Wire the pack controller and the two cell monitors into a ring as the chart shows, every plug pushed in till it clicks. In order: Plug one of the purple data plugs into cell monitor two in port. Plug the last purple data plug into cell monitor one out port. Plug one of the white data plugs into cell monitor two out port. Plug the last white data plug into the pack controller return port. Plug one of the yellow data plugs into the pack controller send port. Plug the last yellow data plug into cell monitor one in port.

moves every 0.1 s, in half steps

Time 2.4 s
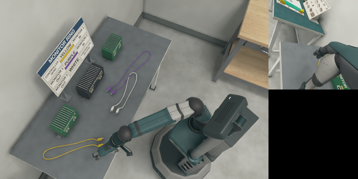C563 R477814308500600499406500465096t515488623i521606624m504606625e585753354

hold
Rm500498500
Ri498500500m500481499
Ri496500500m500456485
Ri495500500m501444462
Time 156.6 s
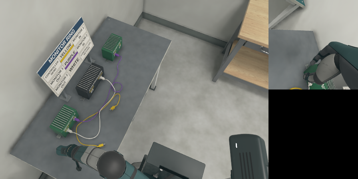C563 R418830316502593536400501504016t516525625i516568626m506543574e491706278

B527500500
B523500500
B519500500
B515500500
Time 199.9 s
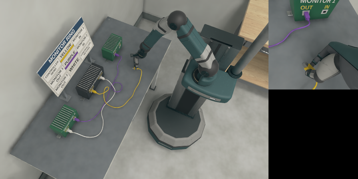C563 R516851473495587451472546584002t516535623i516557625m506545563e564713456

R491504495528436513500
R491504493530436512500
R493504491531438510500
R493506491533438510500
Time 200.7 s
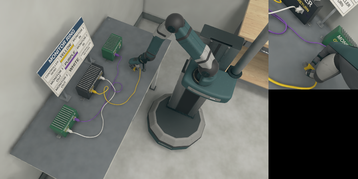C563 R514854472506600503407505536002t516535623i516557625m506545563e561715453

R497514492527466503500
R497518494516478502500
R500520496508488501500
R500520498
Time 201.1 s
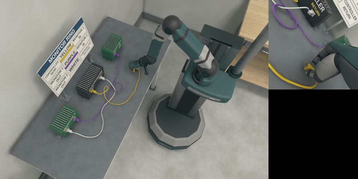C563 R513857471504599515402500522002t516535623i516557625m506545563e557718453

R500520500
R500518500
R500512500
hold
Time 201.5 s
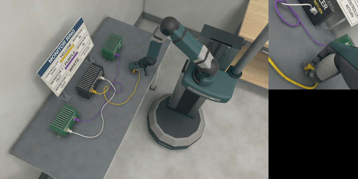C563 R513861471504599515402500522002t516534623i516557625m506545563e555721454

hold
hold
Rt502512496i502488496
Rt500501500i500499500
Rt500498500i500502500
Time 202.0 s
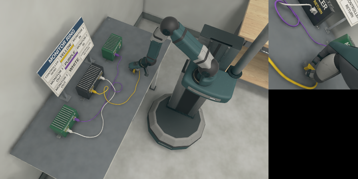C563 R513861471504599515402500522004t516533624i516558625m506545563e555721454

Rt500496500i500504500
Rt500493500i500509500m500500502
Rt499492500i499511500m500499506
Rt499495501i499511500m500499504
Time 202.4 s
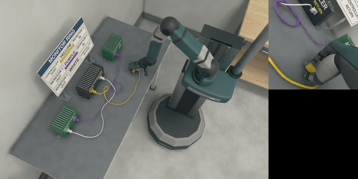C563 R513861471504599515402500522015t516526624i516567625m506544567e555721454

Ri499508500m500499507
R500500500i499505500
Rt500502500i500503500m500500506
Rt500506499i501495500m500500502
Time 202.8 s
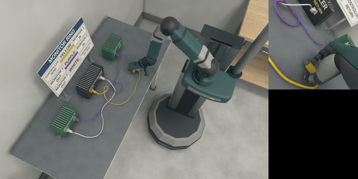C563 R513861471504599515402500522018t515525625i515573625m507544573e555721454

Rt501512497i502487498m500500498
R500492500t501518495i502481496
R500478500i502484496m500500497
R500466500497506504500t499490502i498506502m500500502
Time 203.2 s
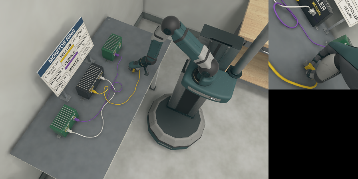C563 R513858471504599515402500522001t516536622i516561623m507544570e556719453

R502460500491514509500t499487503i498509503m500499503
R504456498486526514500t499486502i498510502
R504452498478536521500t500494501i500504501m500500502
R506452497475540523500t501500500i500500499
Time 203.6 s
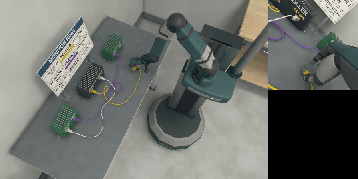C563 R514847470493600502411492544019t515523625i515570626m507543574e562712452

R505452495475538525500t500503500
R505458495477534523500t500502500
R504466498480528519500i500499500
R502478500488518514500
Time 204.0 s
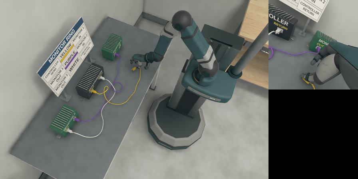C563 R514839469476597490425488565016t515525625i515568625m507543574e568707450

R502490500
R500498500498502500500
hold
hold
